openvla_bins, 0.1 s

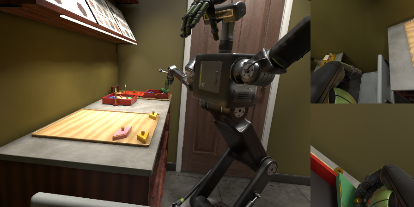R 110 -151 1862, -13 93 35, 3 -35 94, 3, tips 15 37 124, 23 57 125, 6 54 125, -10 43 56, -22 42 51. L 139 -210 603, -4 98 22, 93 -4 38, 96, tips 15 12 123, 21 -106 124, 4 -106 125, -13 -107 122, -28 -104 102. Base. Camera 1196, 4 -98 -22

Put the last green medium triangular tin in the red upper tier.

128 130 128 128 128 128 0 128 128 128 128 128 128 128 128 128 128 128 128 128 128 128 128 128 128 128 128 128 255 128 128 128 128 128 128 128 128 128 128 128 128 128 128 128 128 128 128
